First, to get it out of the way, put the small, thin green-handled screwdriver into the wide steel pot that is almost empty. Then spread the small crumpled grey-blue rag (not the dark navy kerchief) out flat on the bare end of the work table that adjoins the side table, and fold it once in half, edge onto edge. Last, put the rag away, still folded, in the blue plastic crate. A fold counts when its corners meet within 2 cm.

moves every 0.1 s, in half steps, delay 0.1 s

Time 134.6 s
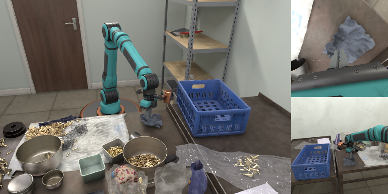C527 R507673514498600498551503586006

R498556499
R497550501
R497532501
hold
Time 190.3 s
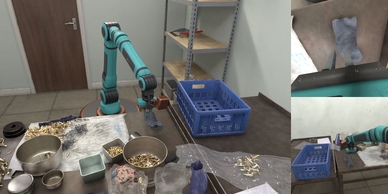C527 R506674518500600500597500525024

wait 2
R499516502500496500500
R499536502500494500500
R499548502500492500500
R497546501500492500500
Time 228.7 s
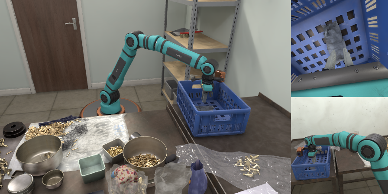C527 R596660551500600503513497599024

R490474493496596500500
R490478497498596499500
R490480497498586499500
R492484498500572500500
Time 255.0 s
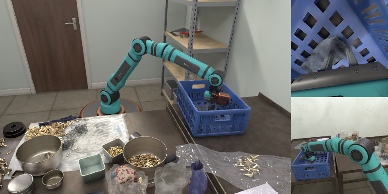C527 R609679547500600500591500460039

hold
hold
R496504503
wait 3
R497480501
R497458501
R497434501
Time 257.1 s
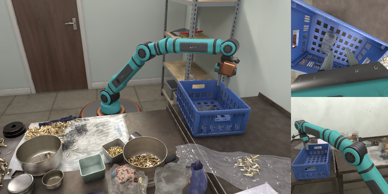C527 R616629537500600500568500427039

hold
hold
hold
R493512487500518500471
R487528473500540500500
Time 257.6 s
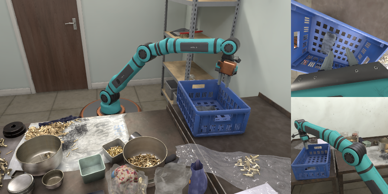C527 R617628537500600500566500425039

R479550453500564500500
R476562441500582500500
R471572434500592500500
R471574429500596500500
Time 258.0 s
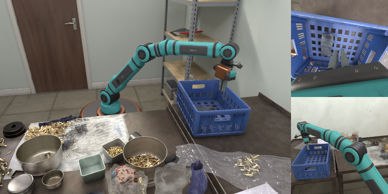C527 R614635531500600500542500409010

R472574432500596500500
R471570434500592500500
R475562444500580500500
R478548455499564502500
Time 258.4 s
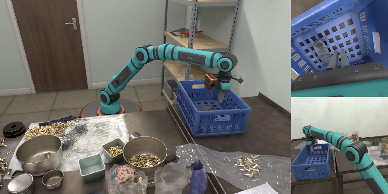C527 R609649519500600500483501401010

R485530472499542502500
hold
hold
hold
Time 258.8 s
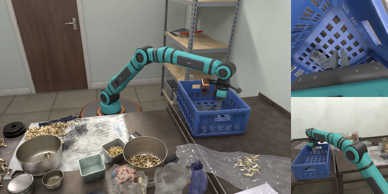C527 R607655514500600500460500408010

hold
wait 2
R495518506505498507500
R491540513511494517500
R488562519517492524500
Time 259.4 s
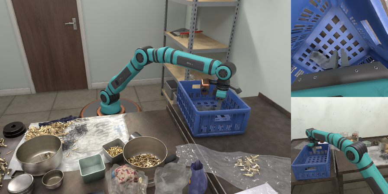C527 R607655514499600501460500408010

R487570520519492528500
R485572521519492530500
R485570521519492530500
R486562518516494526500
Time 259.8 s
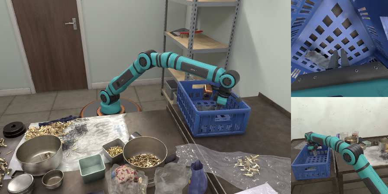C527 R605667517482598511465504407010

R491544513512496520500
R494522508
hold
hold
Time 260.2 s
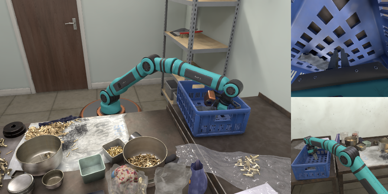C527 R604675519472594517466507406010

hold
R490482506497484487540
R482466513493466474540
R475444523486446457540
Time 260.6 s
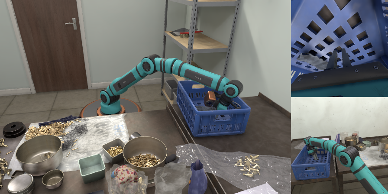C527 R604675519474595516470507405026

R475436532483432449535
R486442540481420450500
R500454549479412458500
R519472559477406466500
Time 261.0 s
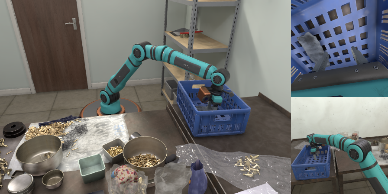C527 R601666524496600502509502400072

R533486568477404475500
R541494573475402478500
R545498575476402481500
R541502568476406481500
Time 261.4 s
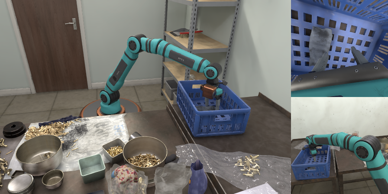C527 R606664535513599491558486420072

R538506562480416483500
R528518550484436487500
R518526539489458490500
R509538527
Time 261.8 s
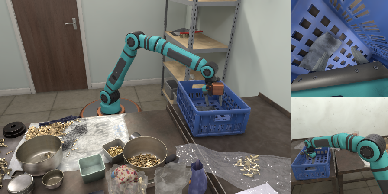C527 R612666545526596489586472458072

R503546517
R499548511
R498546508
R498530504
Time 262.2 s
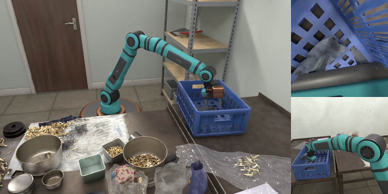C527 R613673547527596489587471461072

hold
hold
R499502502
hold
hold
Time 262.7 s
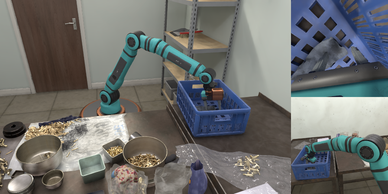C527 R613676547527596489587471461072

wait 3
R485504508498500495469
R474506511497500489500
R471508512497500489500
hold
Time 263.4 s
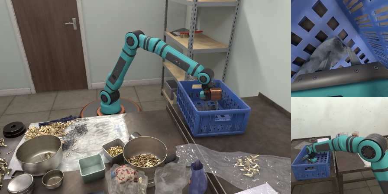C527 R610677548530595488586467462041

hold
hold
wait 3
R505488498
R511476497
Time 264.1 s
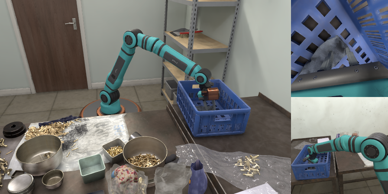C527 R609677549532594488586466462040

R512456495
R505444498
R497444501503500508500
R491452504507500517500
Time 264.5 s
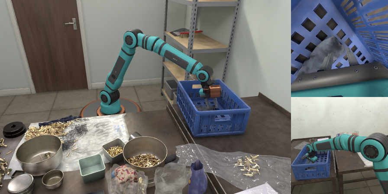C527 R611671548531594488586466462041

R487468507510500525500
R486476506511500526500
hold
hold
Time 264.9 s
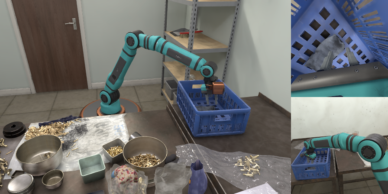C527 R610666549520598493589479460041

R495496502502500505500
R496496503501500503500
hold
hold
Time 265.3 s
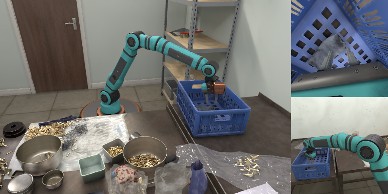C527 R609665549516599494590483460041

R494512499504500509466
R492528498508500520500
R493542496511500523500
R495544497508500520500
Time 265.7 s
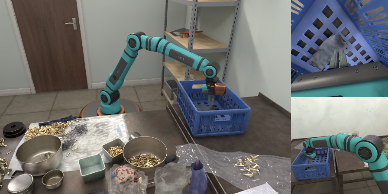C527 R608669548509600498591491459004

R496540498
R498538499
R503538499
R503536499
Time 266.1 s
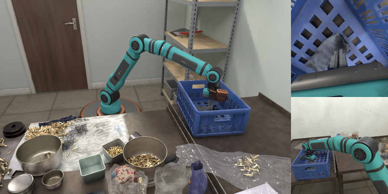C527 R608675548504600500591496459004

R503524499
hold
hold
hold
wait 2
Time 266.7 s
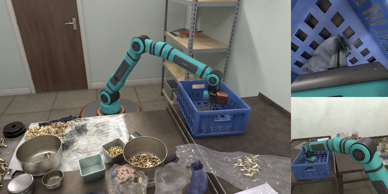C527 R609679548504600500591497459004

hold
R510502494501500503539
R519502485504500506500
R521502486
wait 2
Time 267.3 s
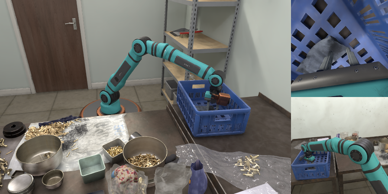C527 R611679546501600501591500459043

hold
hold
R492502503500500500490
R488502505500500500490
R488502505500500500490
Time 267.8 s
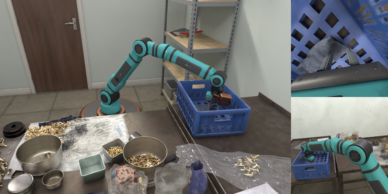C527 R611679546500600502591501459033

hold
R495502502500500500500
hold
R497502501
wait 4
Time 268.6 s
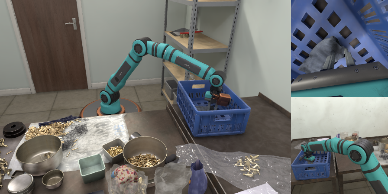C527 R611679546500600502591501459030

R497484501
R497466501
R497448496
R496436494
R496438487
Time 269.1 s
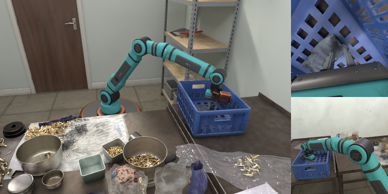C527 R610675546500600502591501459030

R496442482
R497458485
hold
hold
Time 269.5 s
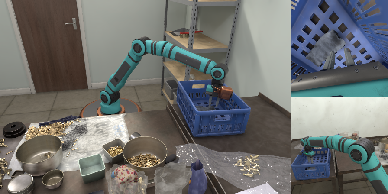C527 R610666543500600502591501459030

hold
hold
R491494491500518500533
R486492479500538500500
R478490464500564500500
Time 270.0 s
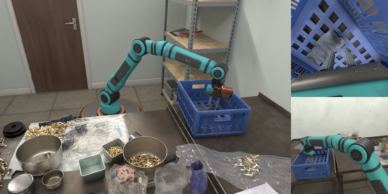C527 R610666543500600502590501455053

R474488455498580499500
R472488450498590499500
R471490447497594501500
R473496448496594507500
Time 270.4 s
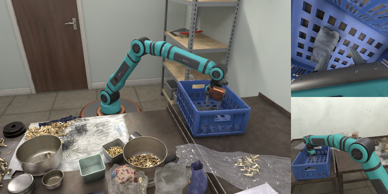C527 R606665536501600501567500426063

R474504446496592516500
R475516444495588531500
R476526445496584543500
R480530452498578548500
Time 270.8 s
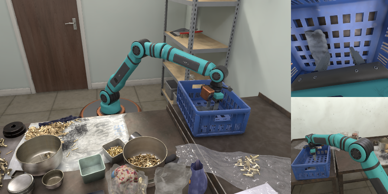C527 R602666526491600501515502401063

R483530458499570547500
R486524466500556540500
R489516477501540530500
hold
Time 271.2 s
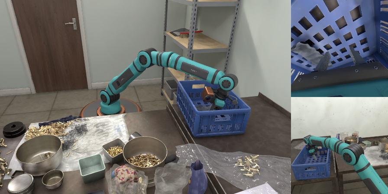C527 R599671520471595507479500402063

hold
hold
hold
hold
